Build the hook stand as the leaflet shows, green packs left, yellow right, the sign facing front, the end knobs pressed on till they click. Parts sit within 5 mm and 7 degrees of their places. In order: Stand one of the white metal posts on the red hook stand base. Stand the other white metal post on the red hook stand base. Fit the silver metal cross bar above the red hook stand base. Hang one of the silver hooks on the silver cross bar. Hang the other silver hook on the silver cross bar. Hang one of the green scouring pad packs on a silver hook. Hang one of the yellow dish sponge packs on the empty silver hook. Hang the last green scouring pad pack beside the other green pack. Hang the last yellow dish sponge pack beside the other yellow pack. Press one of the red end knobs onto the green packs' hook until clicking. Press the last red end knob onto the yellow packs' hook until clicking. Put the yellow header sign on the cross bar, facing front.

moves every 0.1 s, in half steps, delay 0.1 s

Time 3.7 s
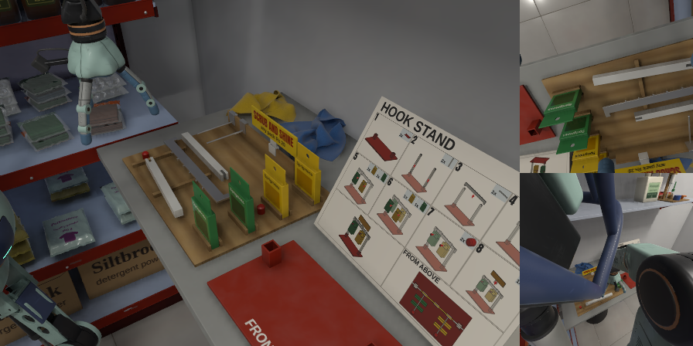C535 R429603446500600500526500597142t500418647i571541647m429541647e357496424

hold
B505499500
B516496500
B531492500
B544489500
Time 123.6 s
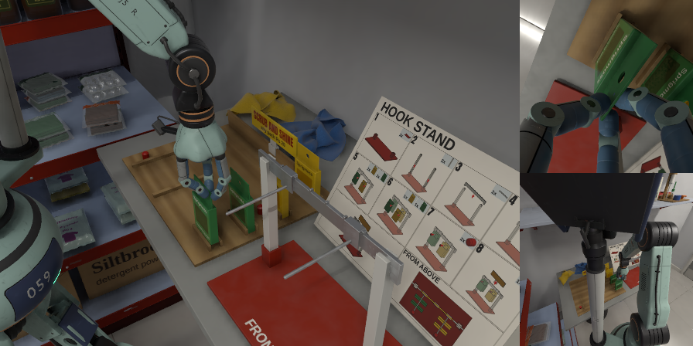C535 R473632425500600500586500551006t500495645i511509649m489509649e416506411

R500480502
R500482502
R500484500
R500490500
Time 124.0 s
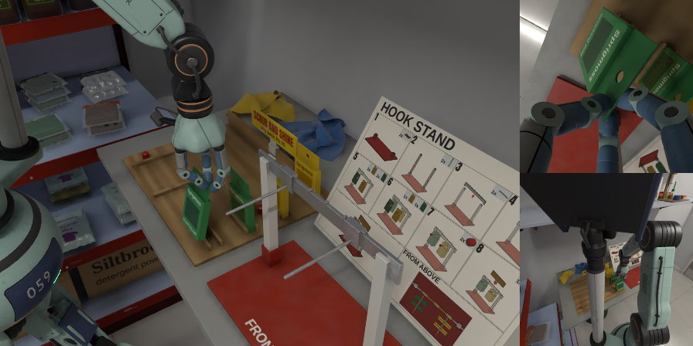C535 R473628425500600500586500552006t500496645i511509649m489509649e413504410

R500496500
R500498500
hold
hold
R496488494
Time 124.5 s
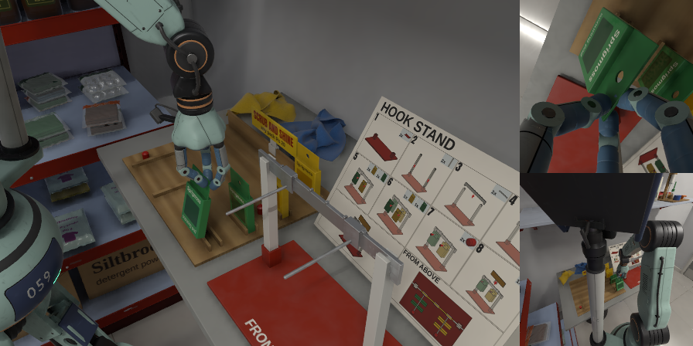C535 R473627425500600500586500551006t500496645i511509649m489509649e412504410

R493474486
R486460469504500496500
R479456453507500489500
R478458441511500483500
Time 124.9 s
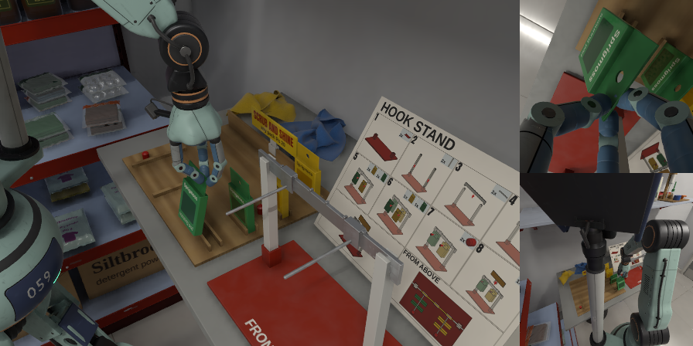C535 R471621420502600502586497551006t500496645i512509649m489509649e403500407

R482466437513500481500
R486476437513500481500
R490482437513500481500
R496480436511498483500
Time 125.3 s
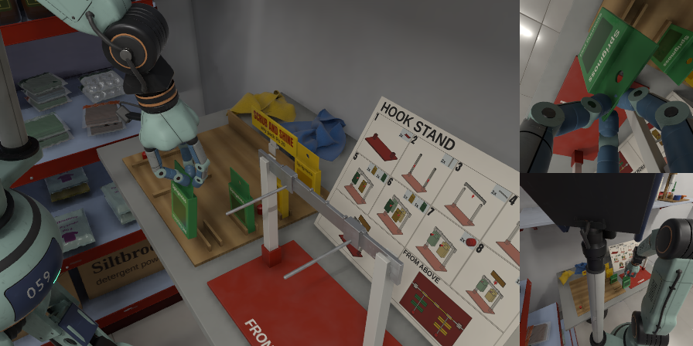C535 R467614407516598512584480550006t500496645i512509649m488509649e390496404

R503480434509498487500
R517486435
R532492436500500498500
R540496437
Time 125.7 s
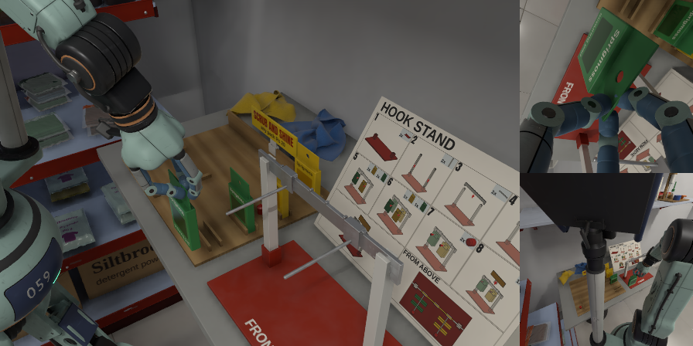C535 R469611395524596518582471549006t500496645i512509649m488509649e389496403

R540498437
R540498437
R538500441
R535502459
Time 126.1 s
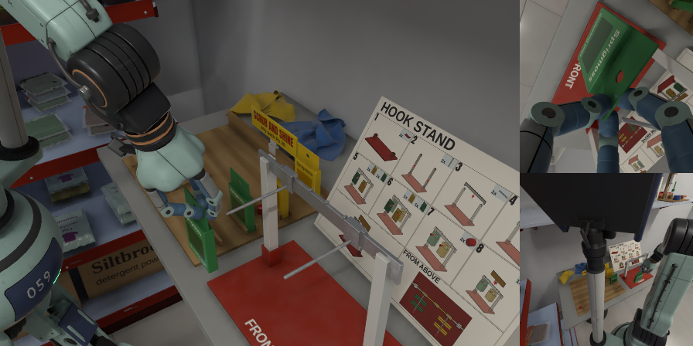C535 R477610381524596518582471550006t500496645i512509649m488509649e398499398

R531502482
R522500496
R514500505
R510500505
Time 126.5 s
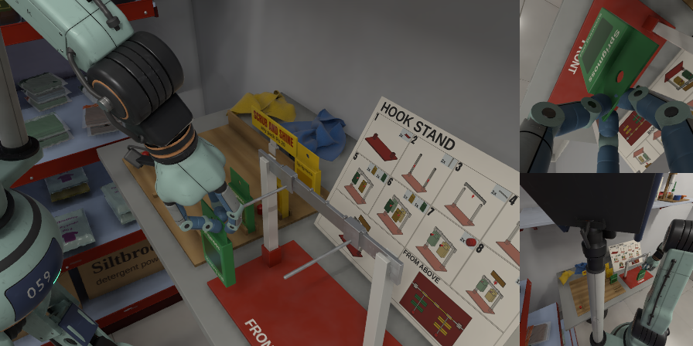C535 R484610375524596517582471550006t500496645i512509649m488509649e404501395

R508500503
hold
hold
hold
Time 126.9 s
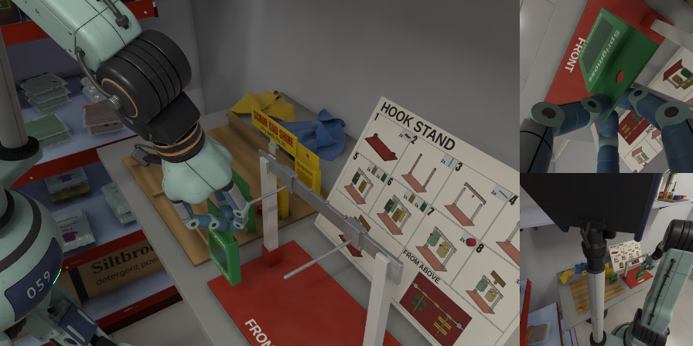C535 R486610376524596517582471550006t500496645i512509649m488509649e405502395

hold
R502498500
R506496500
R508498501
R508500503
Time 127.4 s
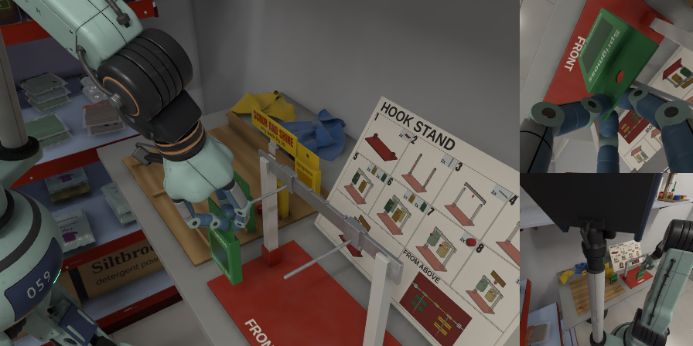C535 R486610376524596517582471550006t500496645i512509649m488509649e405502395

R508500505
R510500505
R510500505
R511500507
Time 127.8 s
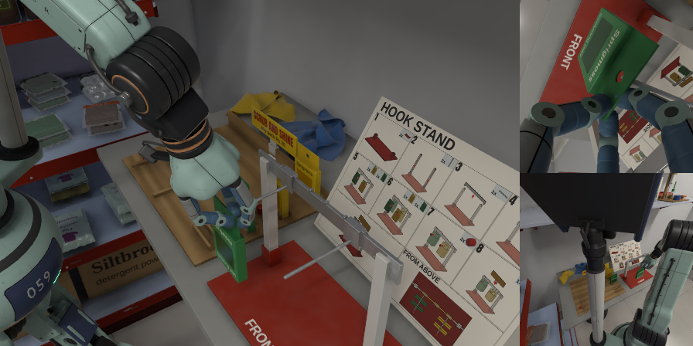C535 R488610377524596517582471549006t500496645i512509649m488509649e406502395

R509500507
R506500506
hold
hold
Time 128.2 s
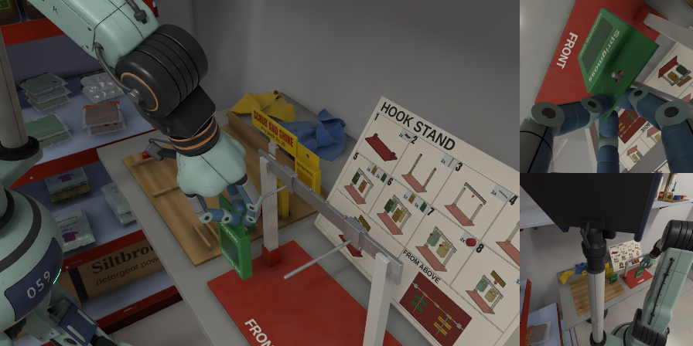C535 R490610379524596517582471550006t500496645i512509649m488509649e407502395

hold
R506498504
R515498507
R523498512
R527500516
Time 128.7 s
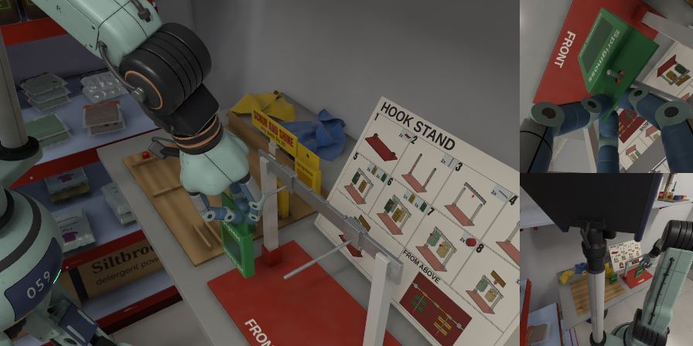C535 R492609379524596517582471550006t500496645i512509649m488509649e408503395

R529500520
R529498520
R529498518
R527498516
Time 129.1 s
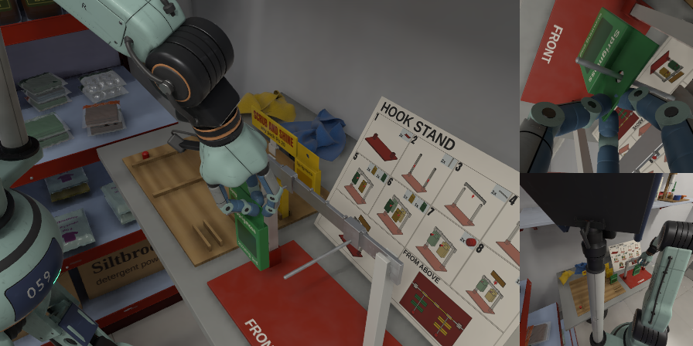C535 R499609384524596517582471550006t500496645i512509649m488509649e413505396

R525500514
R521500513
R515500509
R508500505
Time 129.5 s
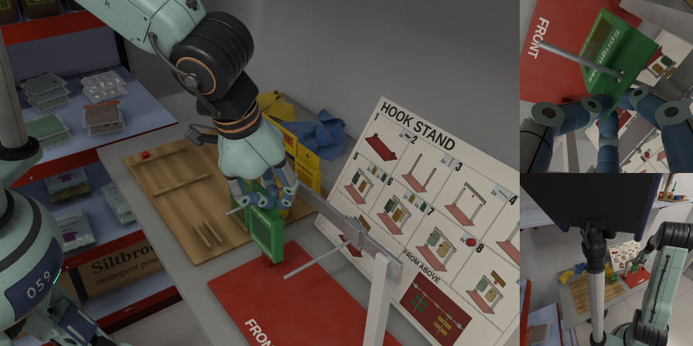C535 R504609387524596517582471549006t500496645i512509649m488509649e416506396

hold
R500502502
hold
hold
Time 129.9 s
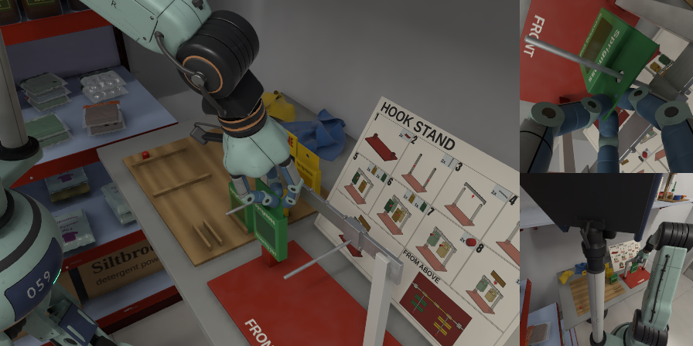C535 R504609387524596517582471550006t500496645i512509649m488509649e416506396

hold
R502498500
hold
R502500500
hold
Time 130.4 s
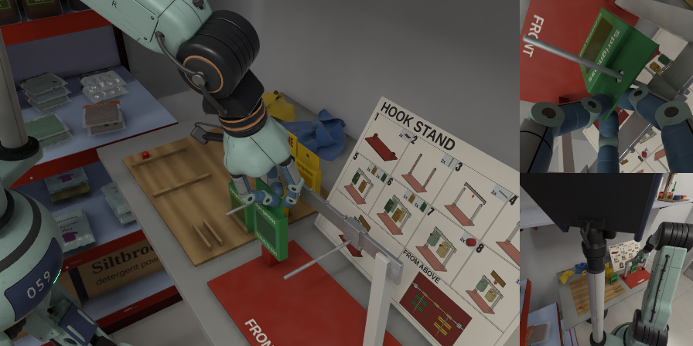C535 R505609387524596517582471550006t500496645i512509649m488509649e416507396

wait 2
Rt500494500i505503500m495503500
Rt500494499
Rt500494499
Rt500494499i505502499m495502499
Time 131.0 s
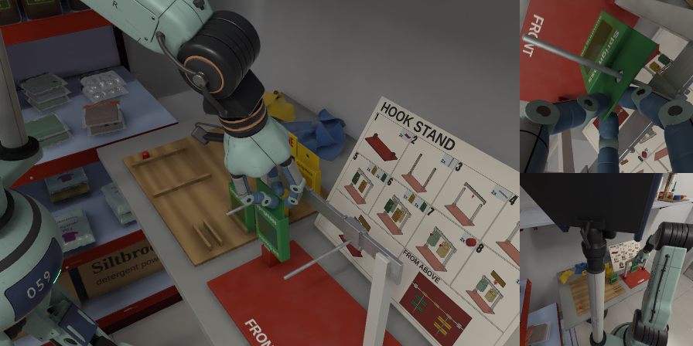C535 R505609387524596517582471550013t500492644i515511649m485511649e416507396

Rt500491501i503500499m496501499
Rt500489502i503500499m497500499
Rt500488503i501499499m499499499
Rt500491502
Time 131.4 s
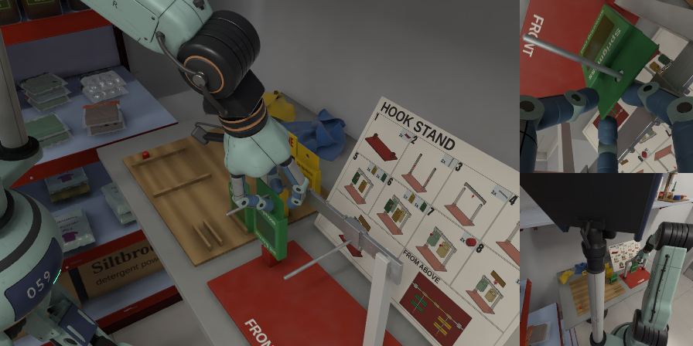C535 R505609387524596517582471550026t500482645i519512648m481512648e416507396

Rm500499499
Ri501500499
Rm499500499
hold
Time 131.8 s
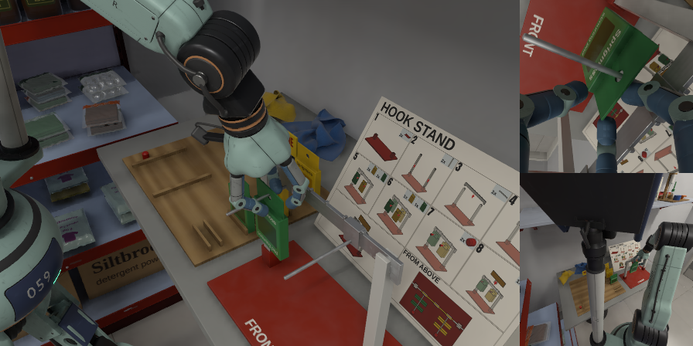C535 R505609387524596517582471550031t500474647i519511647m481511647e416507396

hold
hold
hold
R500488500t500499500i504502500m496503500
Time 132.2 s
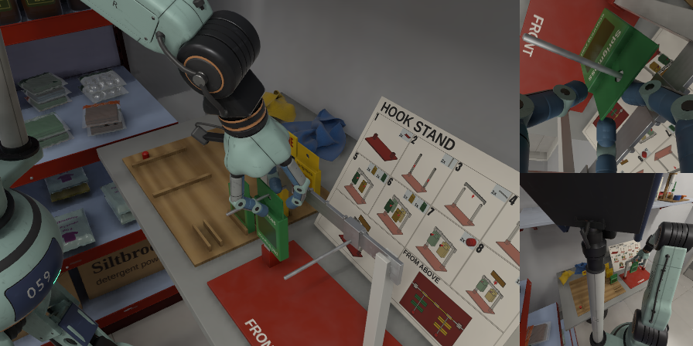C535 R505609387524596517582471550032t500473647i520512646m480511646e416507396

R500476502
R498460502t500499500
R496452506i502501500m498501500
R488458531496500506500
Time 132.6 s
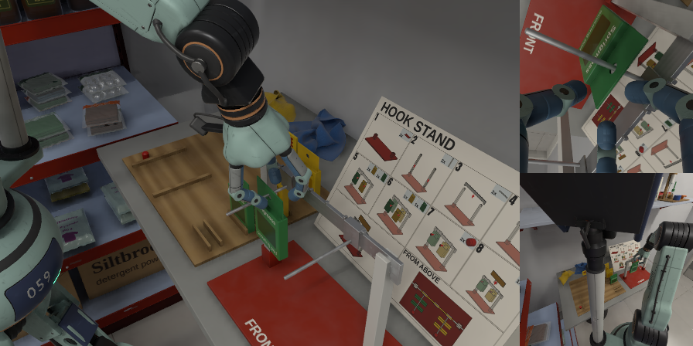C535 R505604387524596517582471550038t500473647i523513646m477514646e414505397

R480468562491500513500
R476486582489500517500
R472500592487502519500
R471506594487502519500
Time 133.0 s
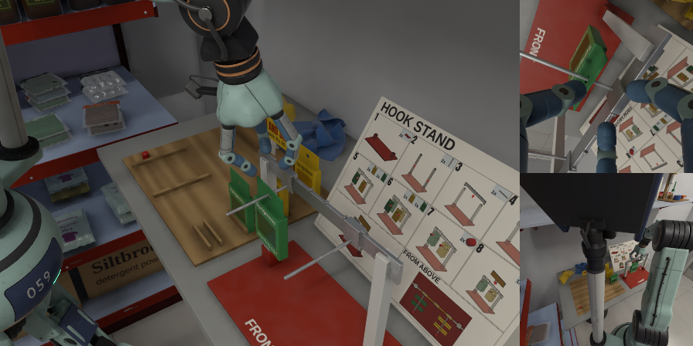C535 R500597399517598512584480551040t500472647i524514646m476514646e410503401

R471506594489500517500
R476512594489500517500
R488520591491500515500
R514534585495500510500
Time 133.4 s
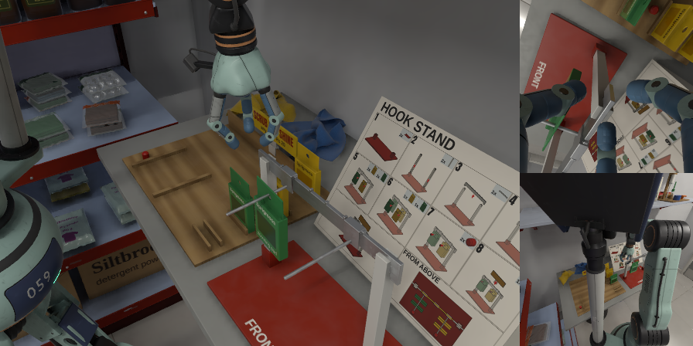C535 R494599419504600502586495551040t500472647i524514646m476514646e411503408

R537546574
R549554569
R547556567
R542564559
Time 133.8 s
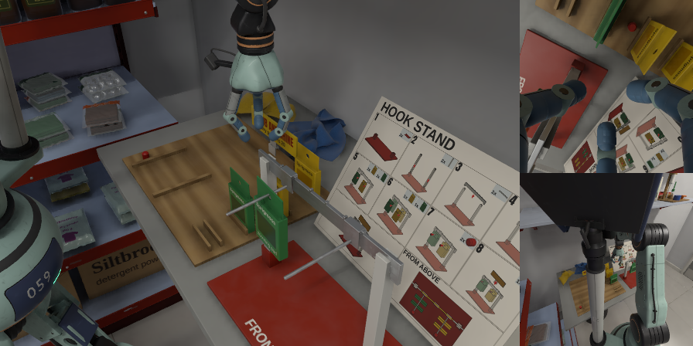C535 R500608436499600499586501551040t500472647i524514646m476514646e423510415

R539574547
R528570528
R517560513
R506540504
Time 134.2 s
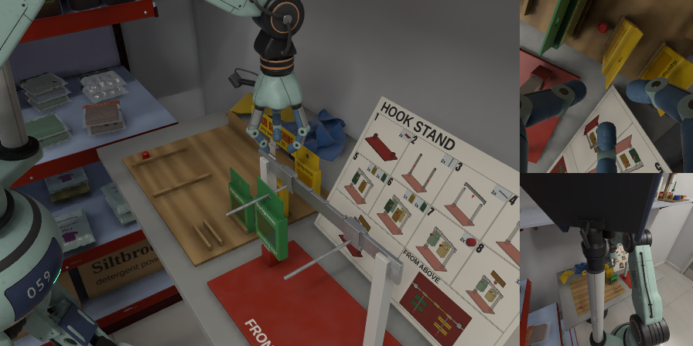C535 R508624446499600499586501551040t500472647i524514646m476514646e436522422

R502528502
R502518502
R502510502
R500504500
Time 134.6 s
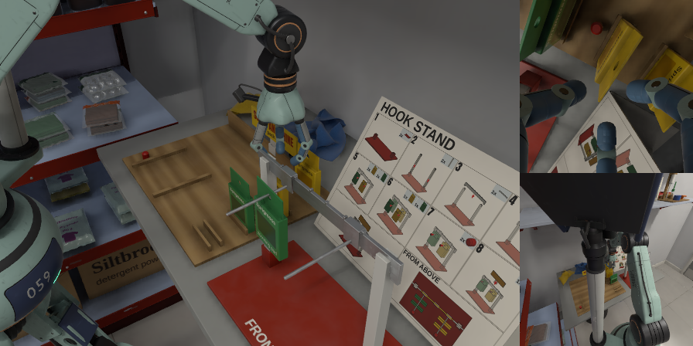C535 R509630447499600500586501551040t500472647i524514646m476514646e438523423

hold
hold
hold
R500512498
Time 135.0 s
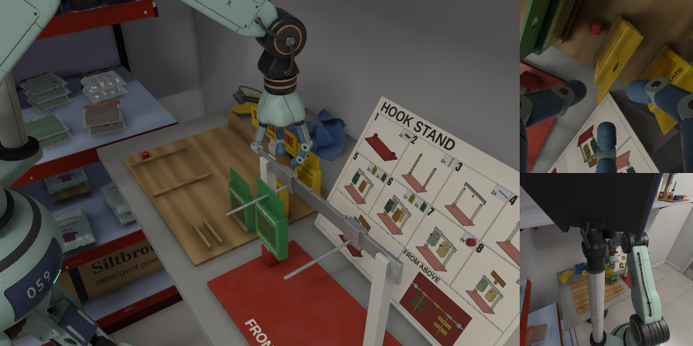C535 R509630447500600500586501551040t500472647i524514646m476514646e438524423

R500522498
R500526498
R502522500
R502516500
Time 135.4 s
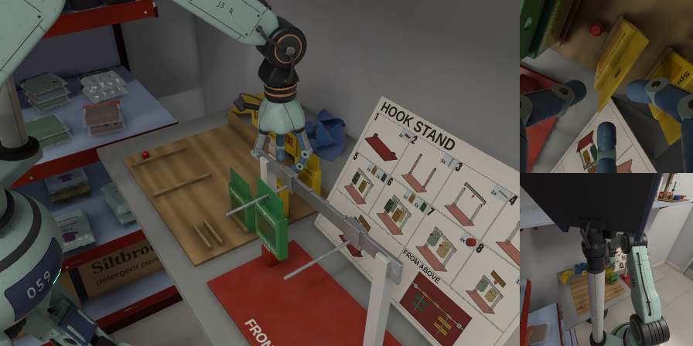C535 R509635447499600500586501551040t500472647i524514646m476514646e440526423

R502512500
R500506500
hold
hold
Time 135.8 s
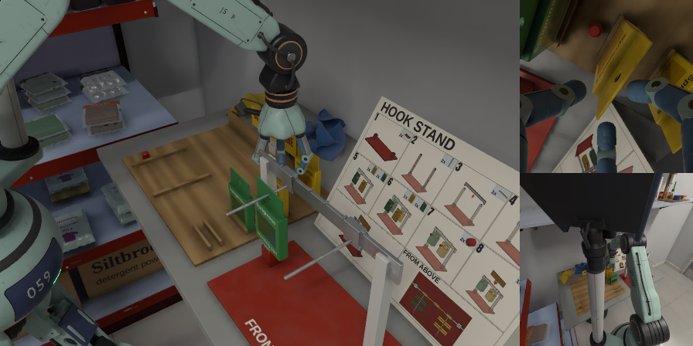C535 R509637447500600500586501551040t500472647i524514646m476514646e440526423

Rt500507501i495497501m504497501
Rt500506502
Rt500506501m505497501
Rt500509500i495497501m505497501
Rt500510499i495497501m505497501
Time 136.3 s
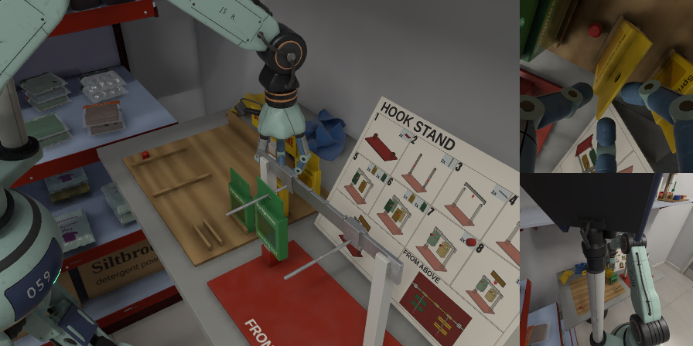C535 R509637447500600500586501551028t500479648i520511647m480511648e440526423

Rt500511498i495497501m505497501
Rt500511497i495497500m505497500
Ri494496499m506496499
Rt500505498i493496498m507496498
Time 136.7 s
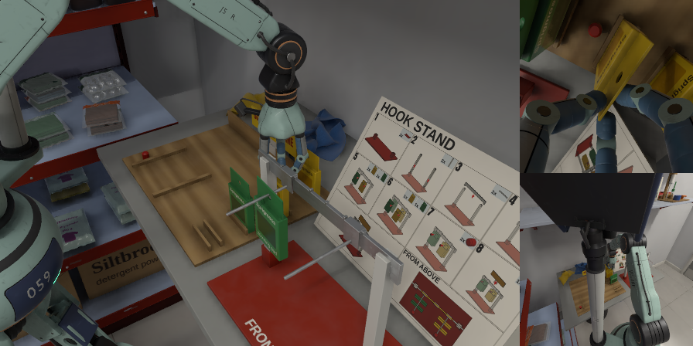C535 R509637447500600500586501551011t500492646i514508649m485508649e440526423

Rt500506497i493495498m507496498
Rt500508496i494495498m507495498
Rt500510494i496495498m504496498
Rt500511494i497496499m502496499
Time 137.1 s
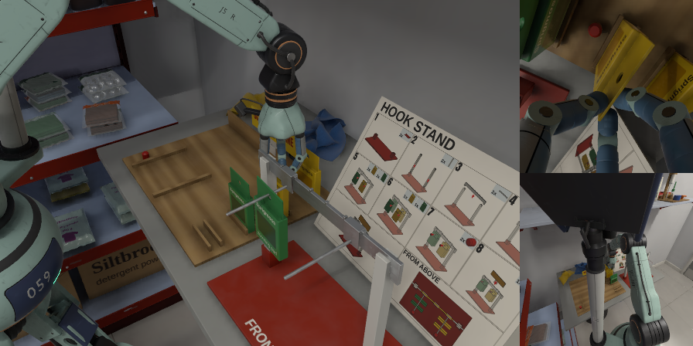C535 R509637447500600500586501551005t500493646i510508649m490508649e440526423

Rt500511493i498496499m500496499
R500498500t500512493i499495499
R500496500
R500494498
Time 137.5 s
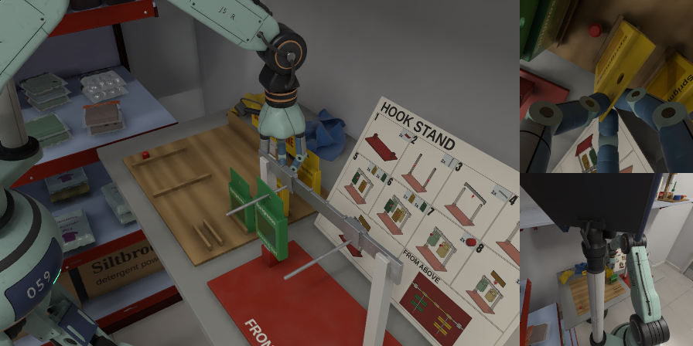C535 R509636447500600500586500551005t500495645i510508649m489509649e440526423

R500492498
R500490498
R498486500
R498484500
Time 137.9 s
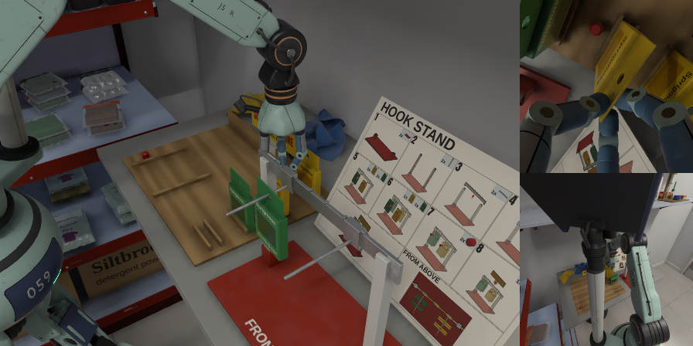C535 R509634446500600500586500551005t500495645i510508649m489509649e439525423

R500484500
R502482500
R500480500
R500480500
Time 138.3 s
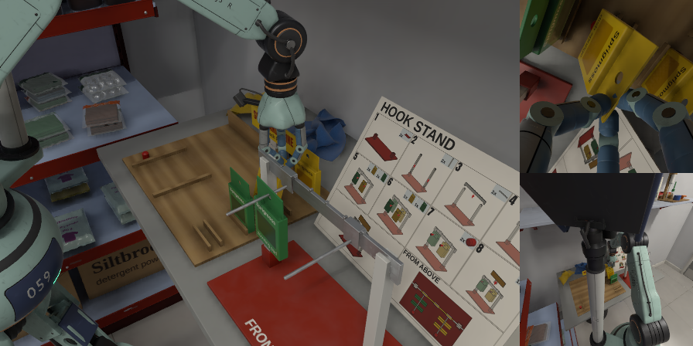C535 R509631446500600500586500551005t500496645i511509649m489509649e438524423

R500486500
R500490500
hold
R500498500
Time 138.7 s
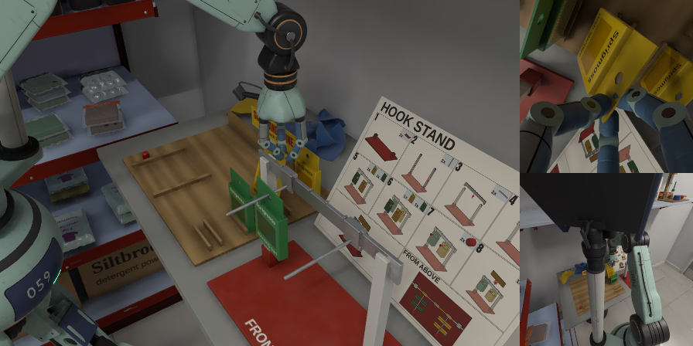C535 R509628446500600500586501551005t500496644i511509649m489509649e437523422

hold
hold
R498482498
R498462498
R496434500
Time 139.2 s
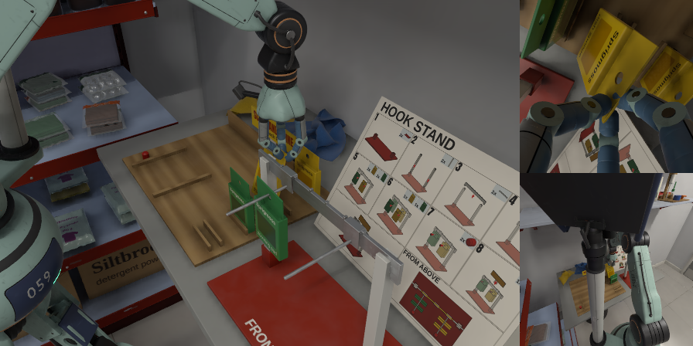C535 R509625446500600500586500551005t500496644i511509649m489509649e436521422

R496416500
R490410497502500498500
R479420489506500494500
R462448475509498487500
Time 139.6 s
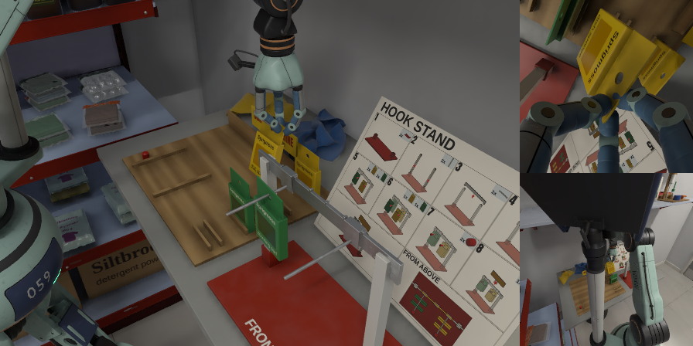C535 R508610446501600500586499551005t500496644i511509649m489509649e430516420

R443474462513498481500
R435490456515498479500
R433496457517498479500
R433502455515500481500
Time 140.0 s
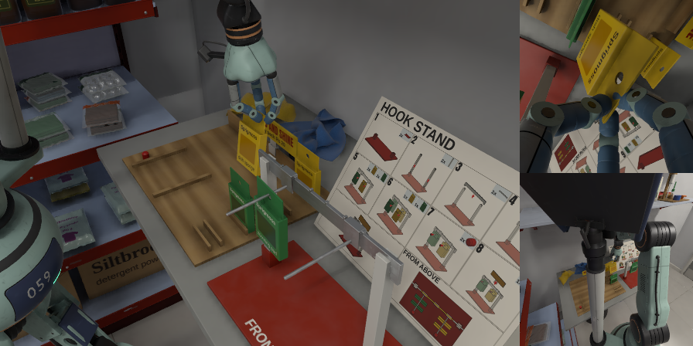C535 R497602439514599509584484551005t500497644i511509649m489509649e413504412

R430504449513500483500
R432506441507498489500
R435508434504500496500
R437506430
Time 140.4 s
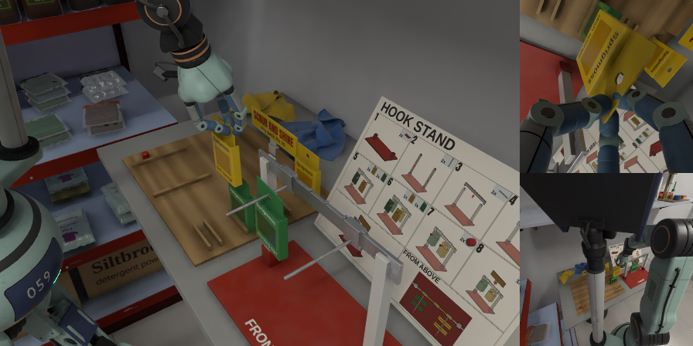C535 R483603428526595519581468550005t500497644i511509649m489509649e394497406

R441504428
R451508425
R466514422
R482518415
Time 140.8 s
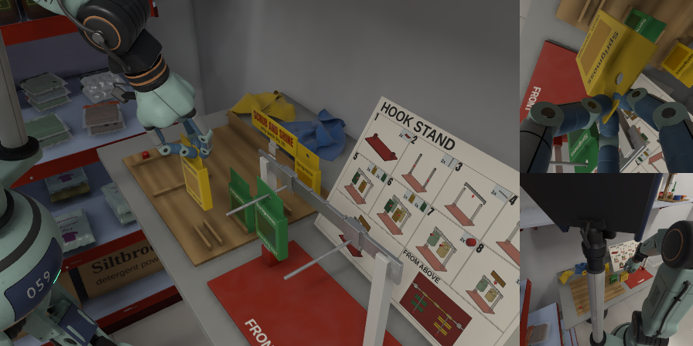C535 R470604413527594520581467549005t500497644i511509649m489509649e383495405

R494518412
R510516413
R526514410
R540510413
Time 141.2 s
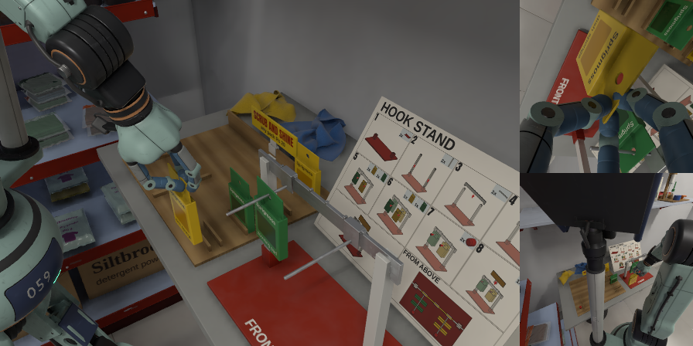C535 R469608392526594520581467549005t500497644i511509649m489509649e390496402

R546506419498500500500
R547502421
R546500419
R550500418
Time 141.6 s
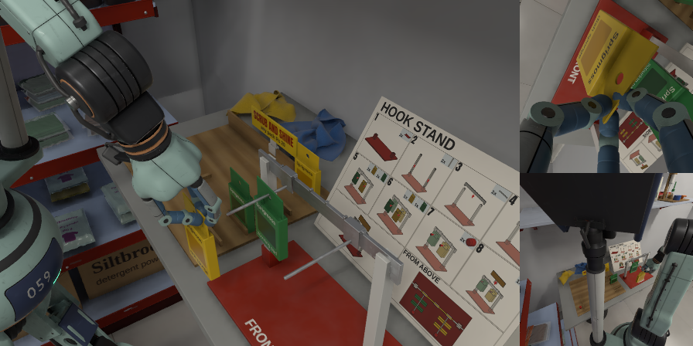C535 R479609374526595520581468550005t500497644i511509649m489509649e402500395

R555502420
R553504422
R551504422
R555502426
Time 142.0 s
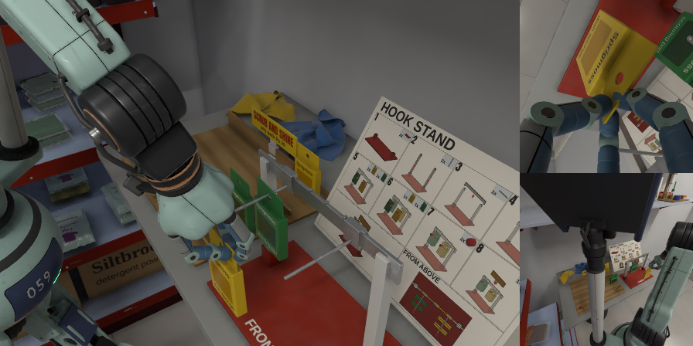C535 R490610357525595520581468550005t500497644i511509649m489509649e413507385

R558500436
R553500456
R543500479
R530500496
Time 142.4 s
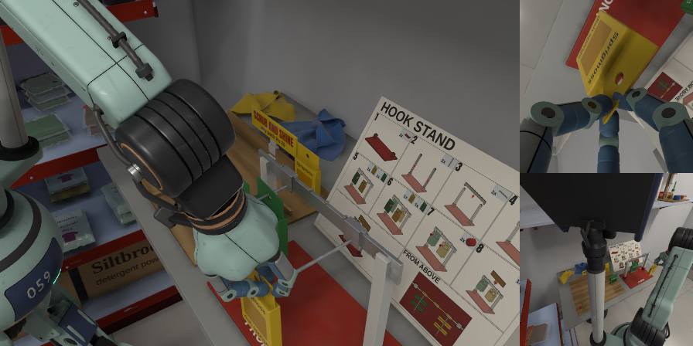C535 R501610345525595520581468550005t500497644i511509649m489509649e420514379

R520498501
R512498503
R506500504
R504500502
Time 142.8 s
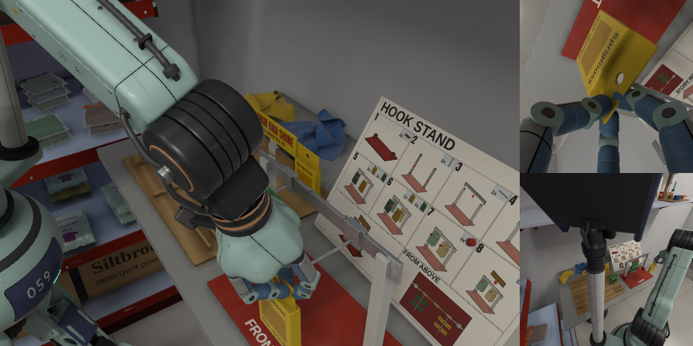C535 R506610345526595519581468550005t500497644i511509649m489509649e423516378

hold
hold
hold
R502502500
R504504500
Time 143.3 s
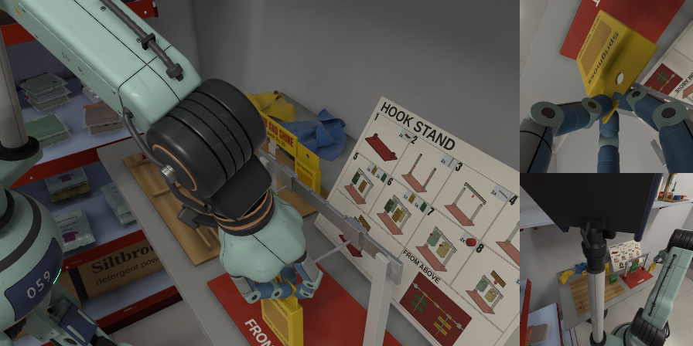C535 R506610345526595519581468550005t500497644i511509649m489509649e424516378

R506504502
R506500504
R506498506
R506500506
